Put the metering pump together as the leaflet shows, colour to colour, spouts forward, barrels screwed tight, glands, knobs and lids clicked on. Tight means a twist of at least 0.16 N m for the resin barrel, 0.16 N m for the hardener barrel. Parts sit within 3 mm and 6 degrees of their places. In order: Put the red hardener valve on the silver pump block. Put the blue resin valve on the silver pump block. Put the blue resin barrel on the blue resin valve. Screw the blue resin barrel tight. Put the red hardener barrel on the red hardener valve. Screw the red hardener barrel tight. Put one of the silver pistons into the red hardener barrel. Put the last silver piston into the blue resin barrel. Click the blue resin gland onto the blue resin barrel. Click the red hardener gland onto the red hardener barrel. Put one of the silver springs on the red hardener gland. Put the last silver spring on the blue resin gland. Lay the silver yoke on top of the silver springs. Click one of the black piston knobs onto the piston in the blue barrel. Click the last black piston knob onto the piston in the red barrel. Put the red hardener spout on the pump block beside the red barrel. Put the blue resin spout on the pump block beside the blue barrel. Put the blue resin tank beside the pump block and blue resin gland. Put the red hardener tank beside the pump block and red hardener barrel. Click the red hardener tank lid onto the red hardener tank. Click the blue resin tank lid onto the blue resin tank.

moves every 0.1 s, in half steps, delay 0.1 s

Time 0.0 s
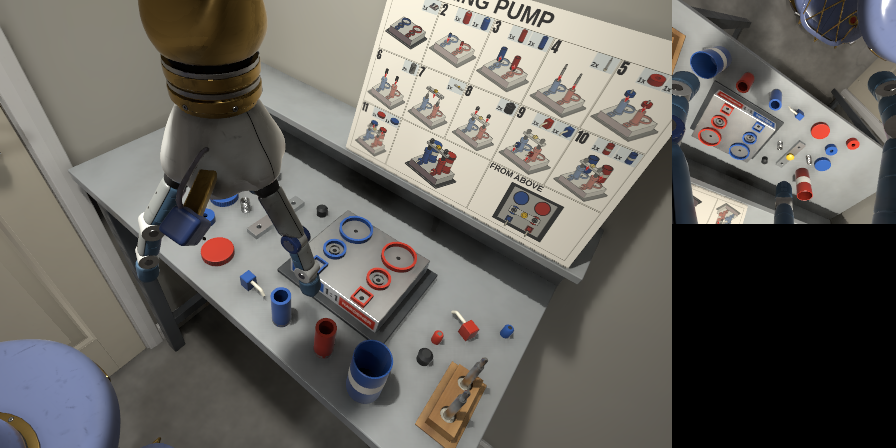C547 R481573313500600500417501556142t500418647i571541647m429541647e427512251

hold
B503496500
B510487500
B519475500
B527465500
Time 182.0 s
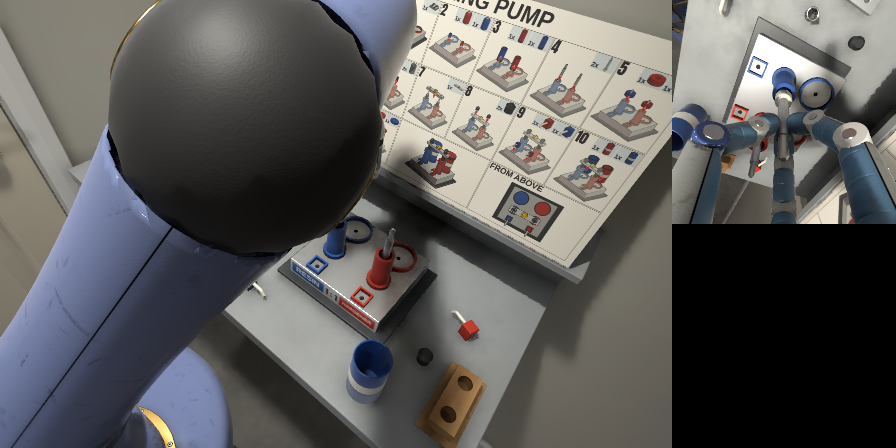C547 R510598362499600500569501572006t500488645i510505646m492505646e492523284

R504506499
R502506500
R500506500
R500506500
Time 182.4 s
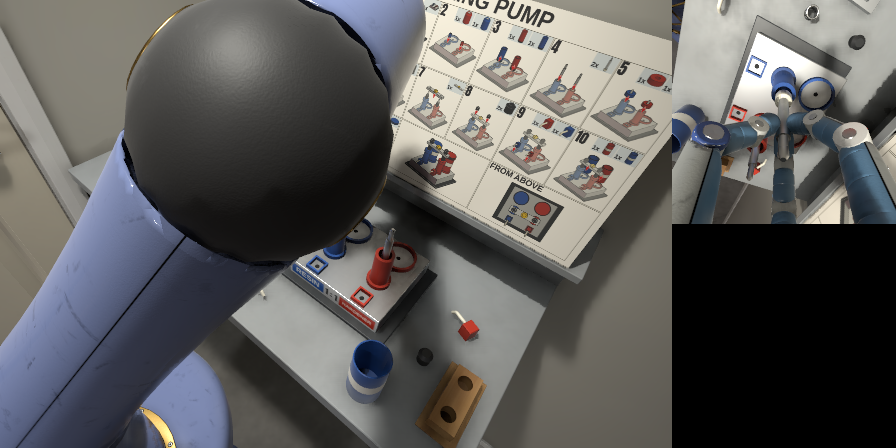C547 R510599362498600501569501572006t500488645i510505646m492505646e493523284

R500504500
R498504500
hold
R500502500
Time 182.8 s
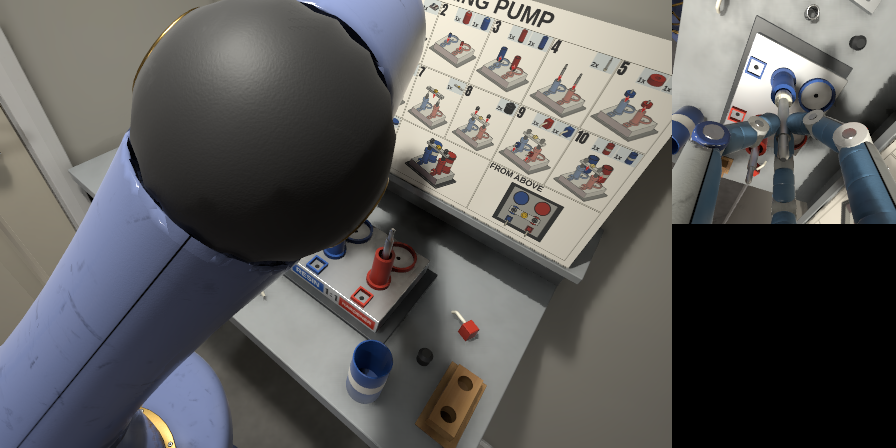C547 R510600362498600500569501572006t500488645i510505646m492505646e493524284

R500502500
R500504500
R500504498
R500504498
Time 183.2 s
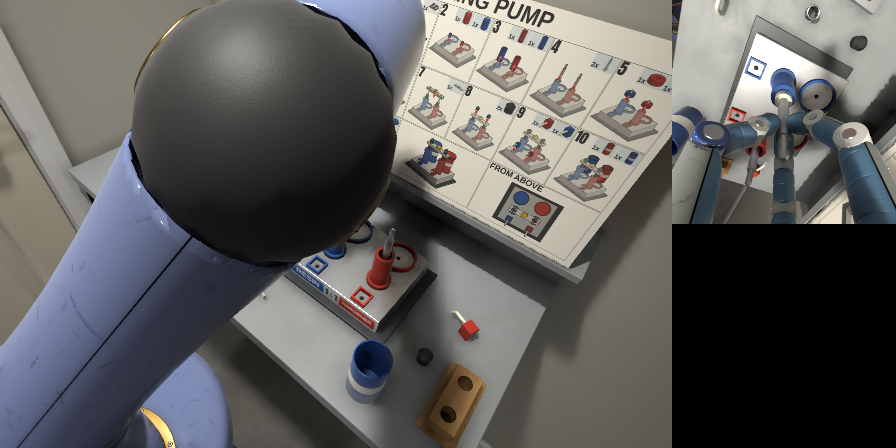C547 R510601362498600501569501572006t500488645i510505646m492505646e493524284

R500506500
R500510500
R498510500
R498508500
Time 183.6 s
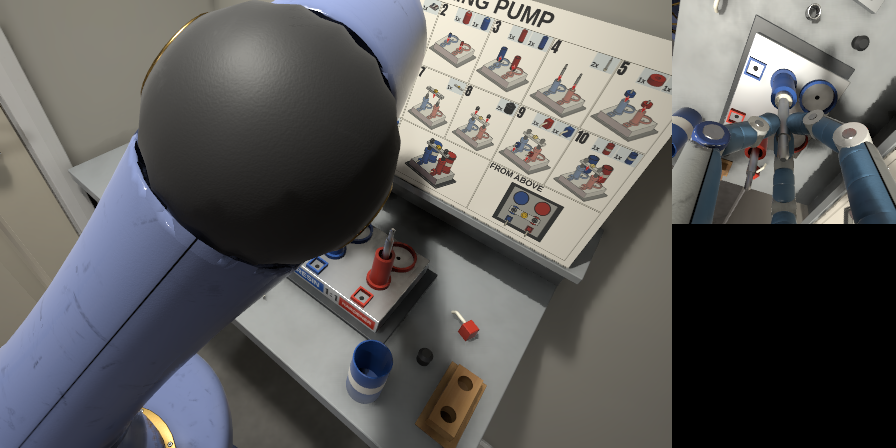C547 R510603362498600500569501572006t500488645i510505646m492505646e494524284

R500508500
R500510500
R500510500
R500510500
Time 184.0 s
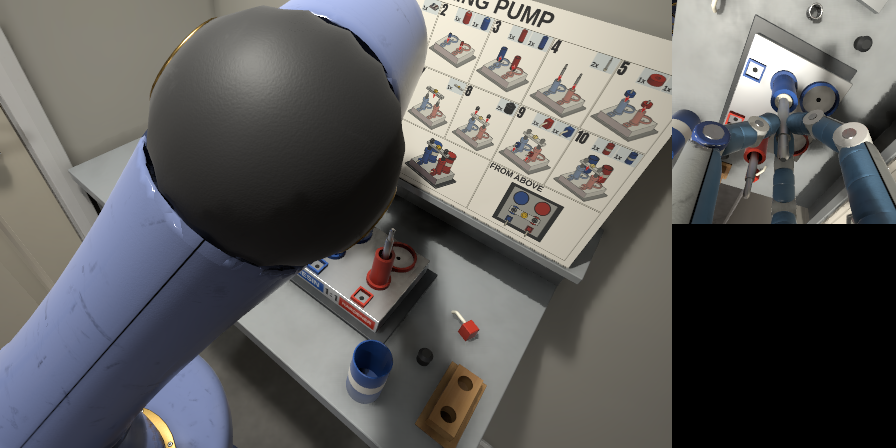C547 R510605362498600501569501572006t500488645i510505646m492505646e494525284

R500510500
R500510500
R500510500
R500510500
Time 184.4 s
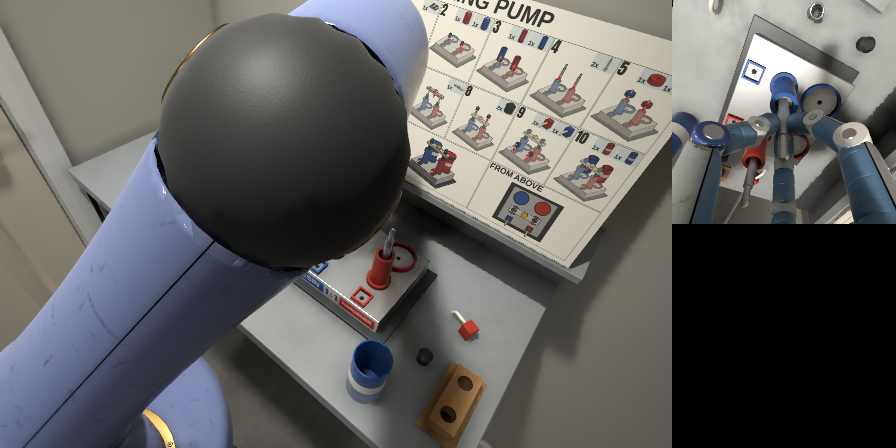C547 R510607362498600500569501572006t500488645i510505646m492505646e495525284

R500510500
R500510500
R500508500
R500506500
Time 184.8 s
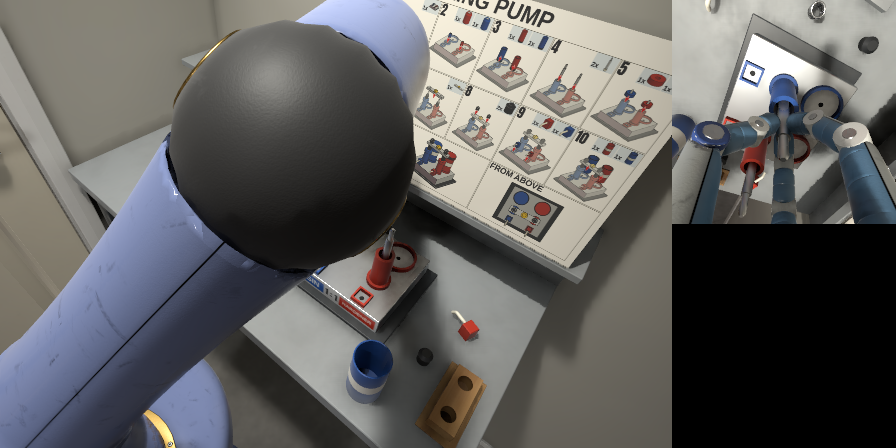C547 R510609362498600500569501572006t500488645i510505646m492505646e496526285

R500506500
R500504500
R500504500
hold
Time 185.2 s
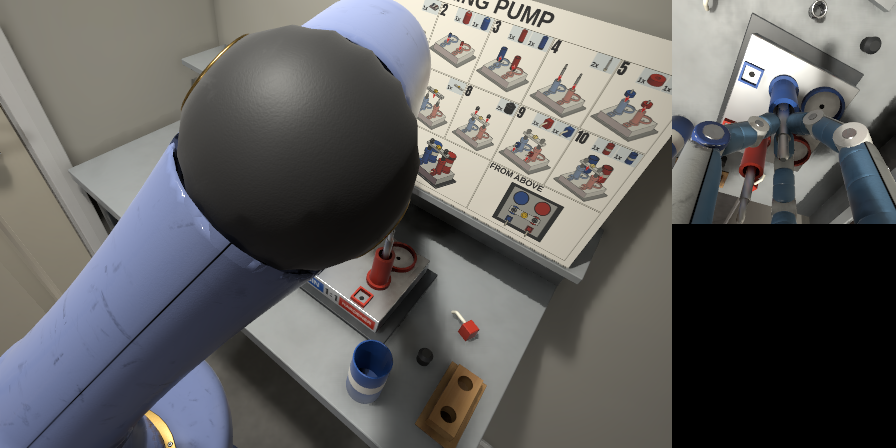C547 R510611362498600500569501572006t500488645i510505646m492505646e496526285

R500502500
R500502500
R500504500
R500504500i486491491m513491492
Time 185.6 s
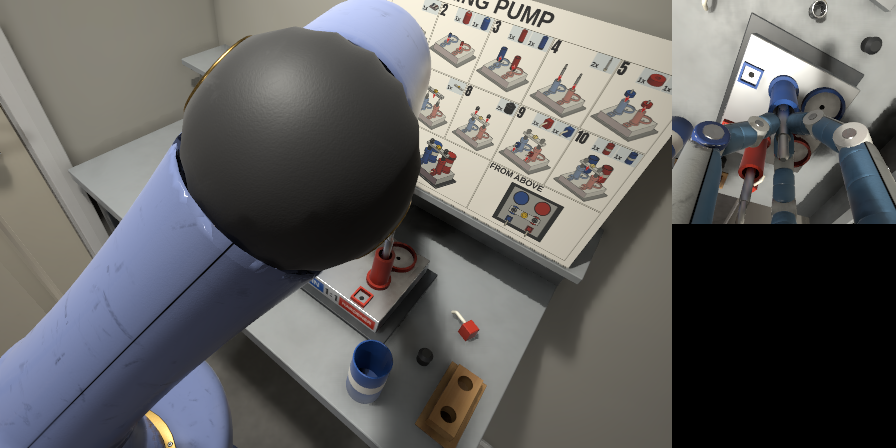C547 R510611362498600501569501572006t500488645i510505646m492505646e496526285

hold
R500504500
R500506500
R500500500
hold
R500500500
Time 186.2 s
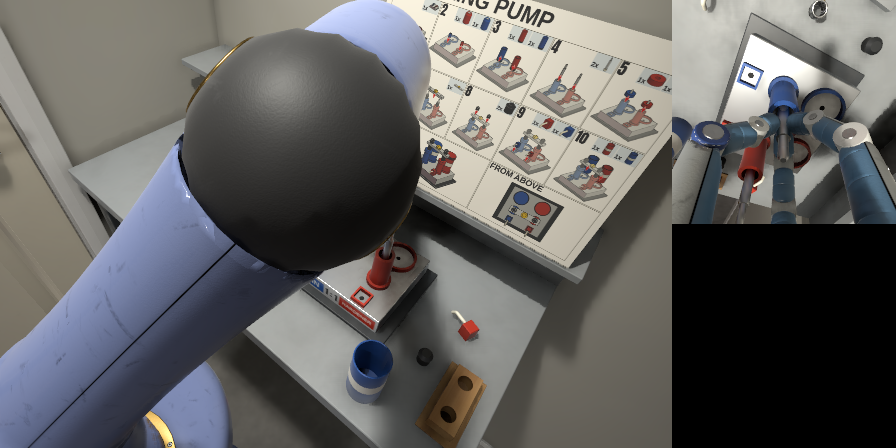C547 R510612362498600501569501572006t500488645i510505646m492504646e496527285

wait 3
Rt500508496i490494494m510494494
Rt500502499i497498499m503498499
Rt500499500i501500500m499500500
Rt500499500i501501500m499501500
Rt500498500i501501500m498501500
Rt500498500i502501500m498501500
Rt500493500i506503500m492504500
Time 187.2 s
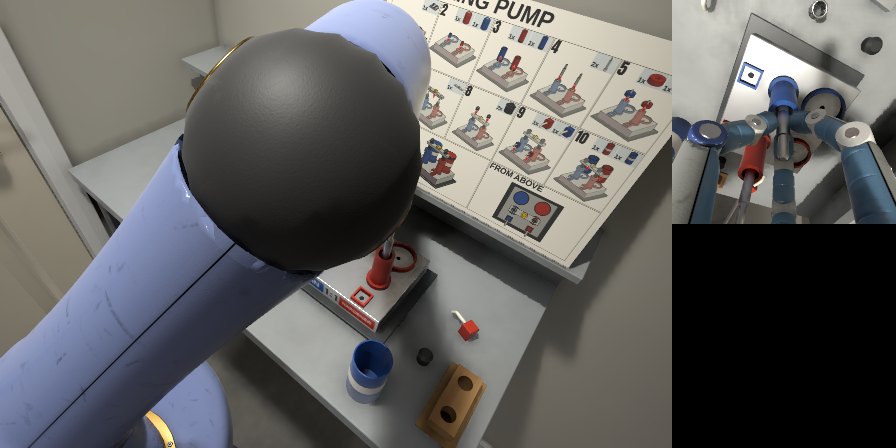C547 R510612362498600501569501572011t500485646i512507646m490506647e496527285

Rt500490500i509505500m489506500
Rt500493500i508505500
Rm494504500
Rt500499501
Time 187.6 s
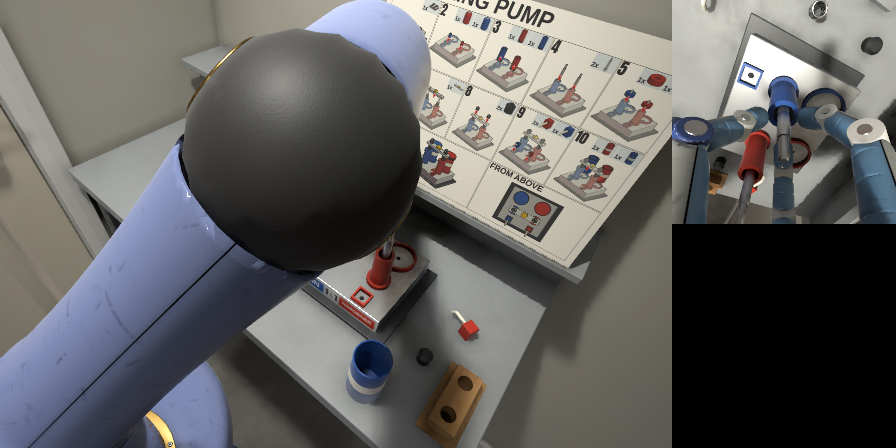C547 R510612362498600501569501572030t500476646i520511646m480511647e496527285

hold
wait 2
R500494500t500496500i503502500m497502500
R500486500t500491500i508505501m492505500
R500472500500498500500t500489500i510506501m490506500
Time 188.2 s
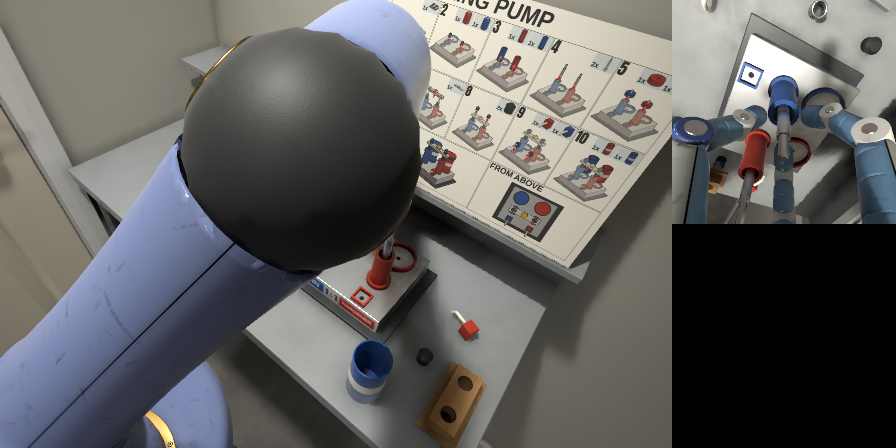C547 R510611362498600500569501572036t500474647i523513646m477513646e496526285

R500460500i508505500
R500446498498496500500
R496436501500496500500
R476440511500494500500
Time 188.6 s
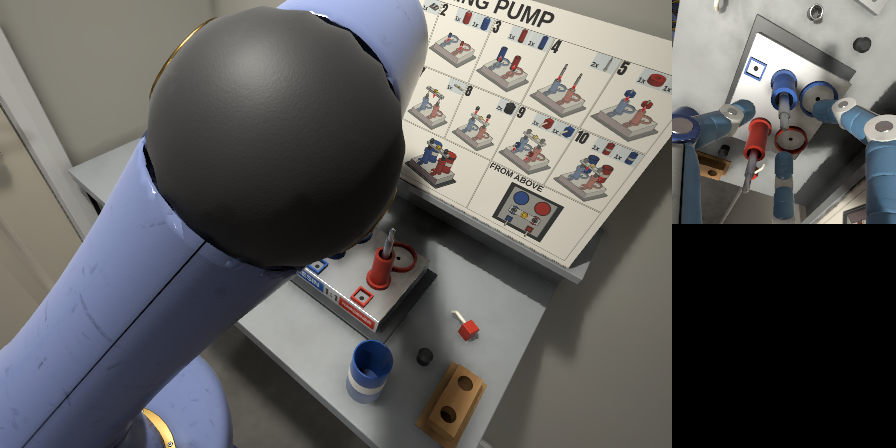C547 R510601362498600500568501574056t500464647i531518646m468518647e494524284

R453454520500494500500
R436482527498494500500
R425506532498494500500
R423520534500494500500
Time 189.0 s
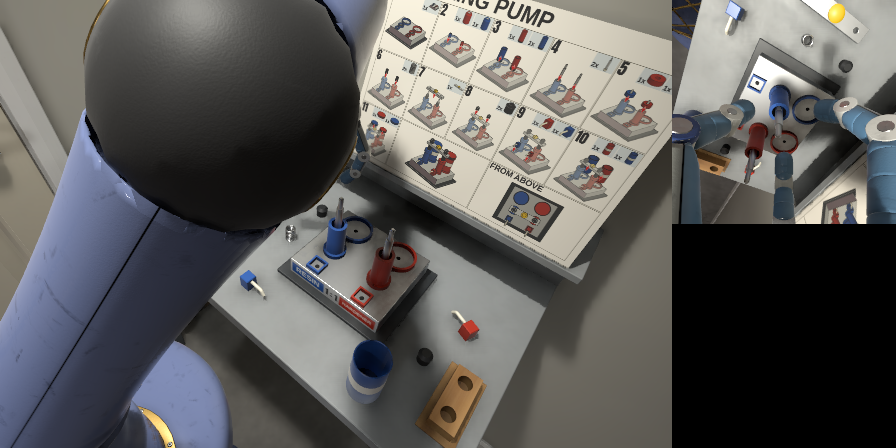C547 R499594366499600500565501576057t500464647i532518646m468518647e489521286

R423522534500494500500
R423520532500494500500
R423520532502494502500
R423520532502494502500
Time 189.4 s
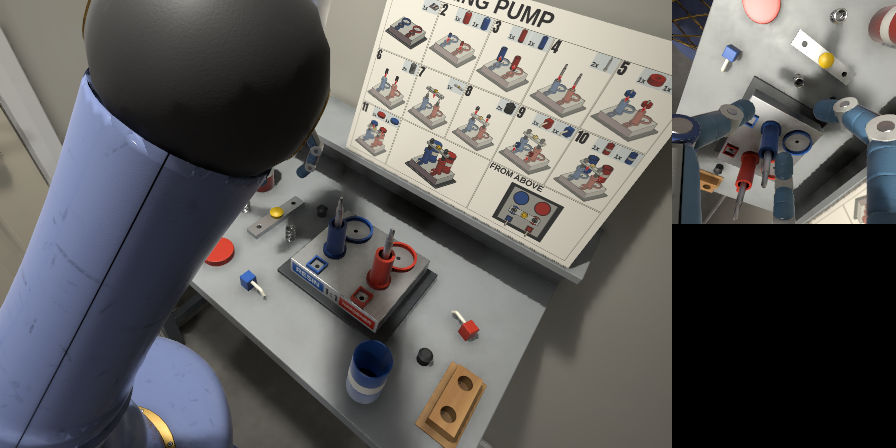C547 R483599373500600499561501579057t500464647i532518646m468518647e487521293

R423518532500494500500
R423520534500494500500
R423522534502494500500
R425524532502494502500
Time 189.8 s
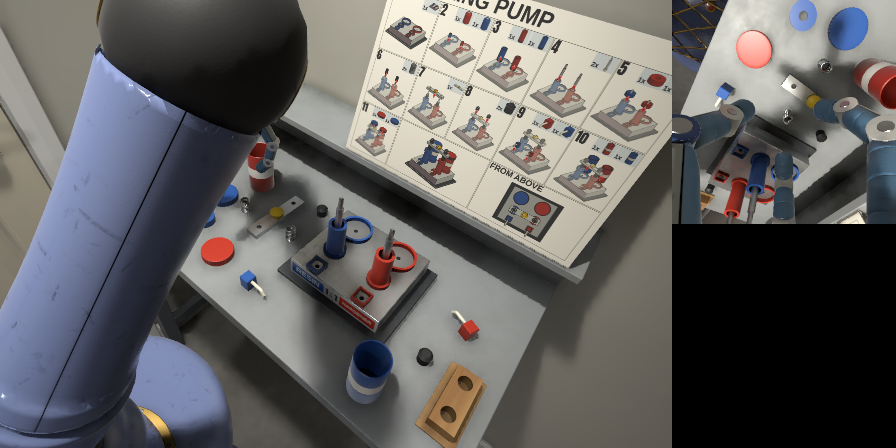C547 R466603380500600499557501582057t500464647i532518646m468518647e484523302

R427530528500494502500
R436542525500494500500
R444556522502494500500
R459568516502494500500e508532544
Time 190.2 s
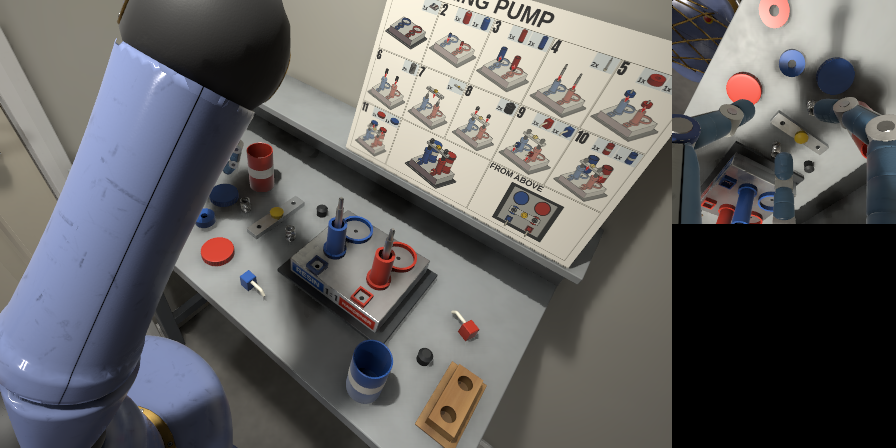C547 R451611386500600499554501584057t500464647i532518646m468518647e481526313

R473576508502494500500e534554543
R487576504e545564539
R495570503502496502500e542560530
R498558500e533550523
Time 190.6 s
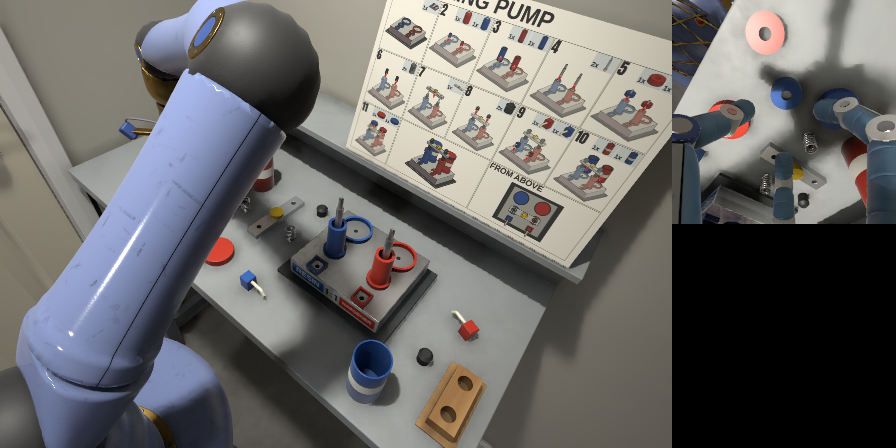C547 R446627388500600499551501586057t500464647i532518646m468518647e486537323

R500546498502496500500e524540516
R502532498
R500520500500498500500e509516507
hold
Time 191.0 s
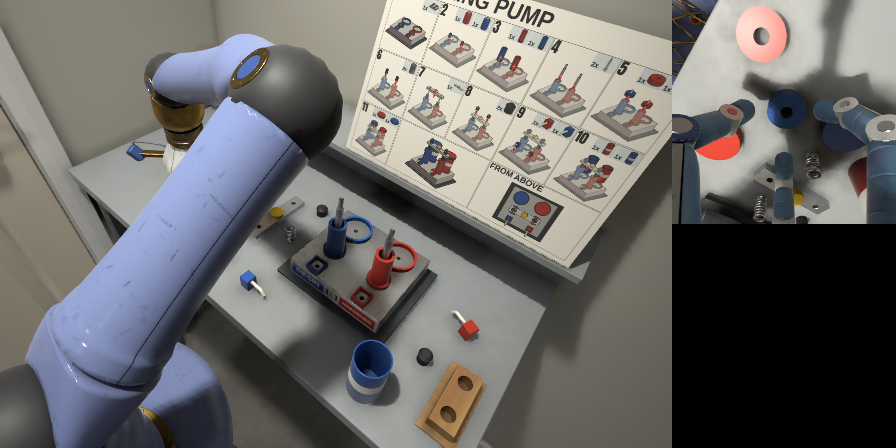C547 R446636388499600500549501587057t500464647i532518646m468518647e491545326

hold
hold
hold
R500504500e506510503
R498510502e509520507
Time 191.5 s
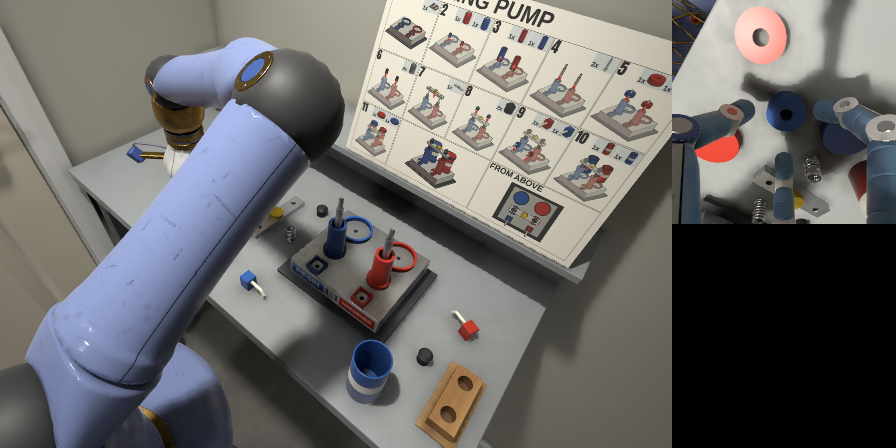C547 R446637388499600500549501587057t500464647i532518646m468518647e492546327

R498512502
R498510502e507516507
R498510500
R500512500e505514505
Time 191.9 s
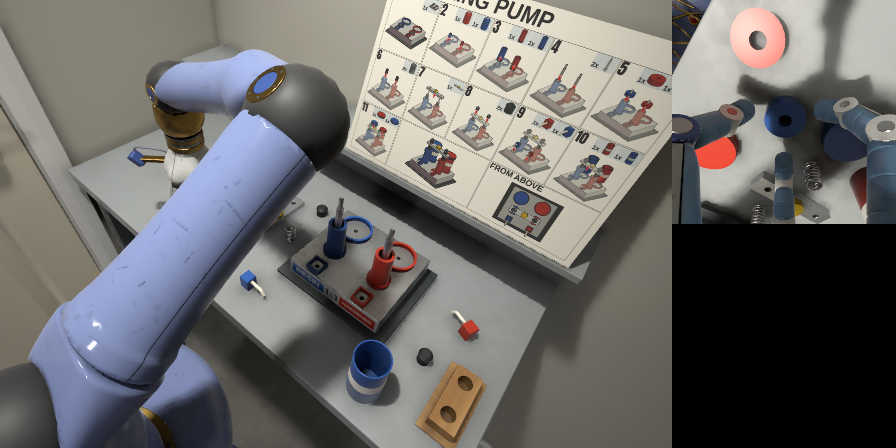C547 R445639388499600499549501587057t500464647i532518646m468518647e494550328

R500512500
R500510500e505514505
R500510500
R500510500e505514505
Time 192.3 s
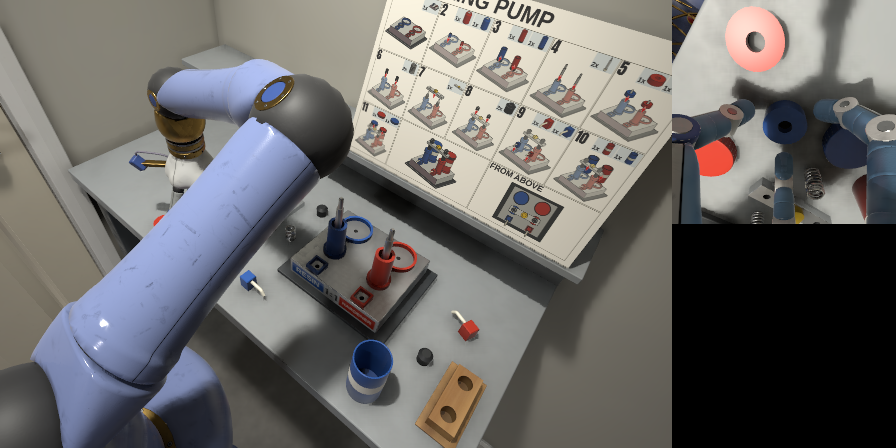C547 R445642388499600499549501587057t500464647i532518646m468518647e495553329

R500510500
R500508500
hold
R500502500
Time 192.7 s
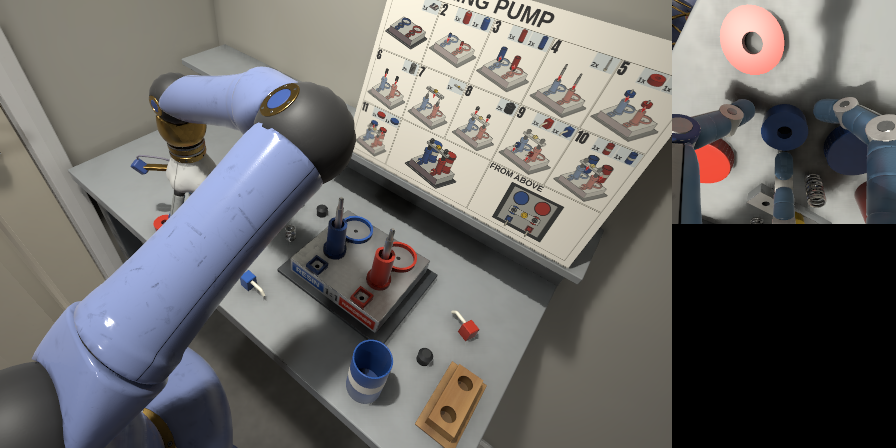C547 R445644388499600499549501587057t500464647i532518646m468518647e496555330

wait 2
Rt500502500m501500500
Rt500506500i496498500m504498500
hold
Rt500506500i496498500m504497500
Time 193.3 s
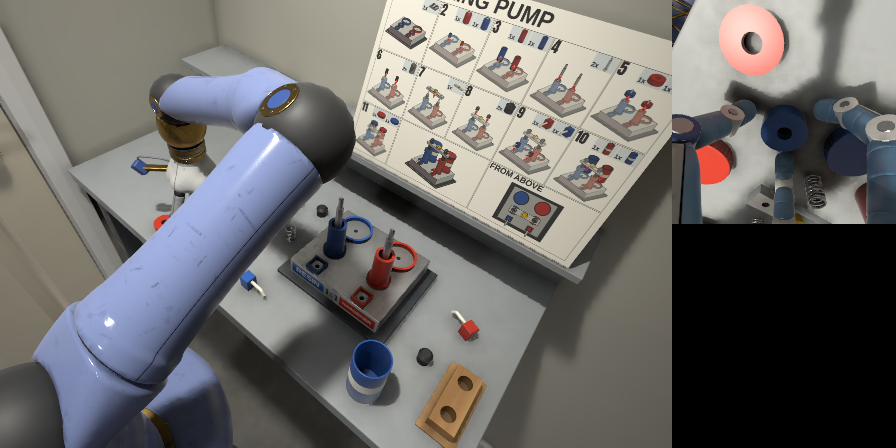C547 R445644388499600499549501587055t500466647i531518646m469518647e496555330

Rt500506500i496498500m504497500
Rt500506500i496498500m504498500
Rt500506500i496498500m504498500
Rt500506500i496498500m504498500
